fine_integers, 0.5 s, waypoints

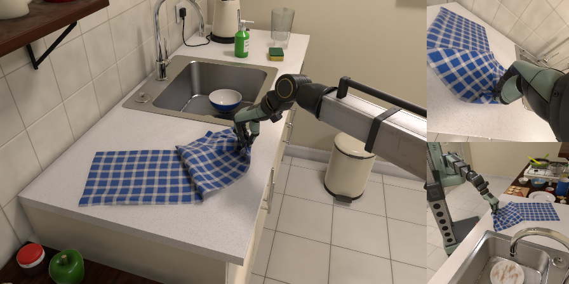R 239 -692 967, 1 -1 -100, 54 -84 2, 0, tips 13 36 125, 22 48 125, 6 51 125, -13 48 122. Camera 680 -19 1564, -36 -72 -60, -89 45 0
23868,-69196,96720,29974,8885,104,0,1317,3562,12507,2165,4823,12500,577,5133,12514,-1286,4784,12201

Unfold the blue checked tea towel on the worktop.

19306,-59585,95686,30006,8878,72,0,1977,7482,10582,1815,2809,11521,489,4130,11953,-1251,4741,12119
